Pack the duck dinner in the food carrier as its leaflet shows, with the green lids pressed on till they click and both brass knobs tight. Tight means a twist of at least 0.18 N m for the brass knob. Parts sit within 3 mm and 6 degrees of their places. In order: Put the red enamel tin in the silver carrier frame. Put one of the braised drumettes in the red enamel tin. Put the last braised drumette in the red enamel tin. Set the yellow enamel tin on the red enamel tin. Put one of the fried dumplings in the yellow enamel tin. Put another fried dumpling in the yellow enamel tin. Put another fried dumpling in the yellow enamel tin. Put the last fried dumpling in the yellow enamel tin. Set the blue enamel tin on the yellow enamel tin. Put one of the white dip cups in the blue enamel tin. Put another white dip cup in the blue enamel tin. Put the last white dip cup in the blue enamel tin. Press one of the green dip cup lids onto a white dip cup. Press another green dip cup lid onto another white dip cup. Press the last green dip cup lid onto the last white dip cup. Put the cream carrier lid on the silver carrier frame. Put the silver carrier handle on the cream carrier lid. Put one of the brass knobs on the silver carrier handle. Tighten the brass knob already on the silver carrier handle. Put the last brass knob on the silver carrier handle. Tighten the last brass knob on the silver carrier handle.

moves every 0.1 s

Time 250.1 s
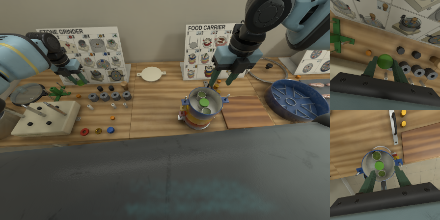C560 R553577323500600500600500507052e623519290 L385615359500600500599500511041e390549283 E494560

B500470500
B500472501
B500474501
B500477501
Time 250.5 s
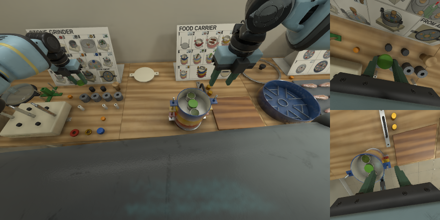C560 R553577323500600501600500507052e623519290 L385615359500600500599500511041e390549283 E494560

B500480500
B500483500
B500486500
B500489500
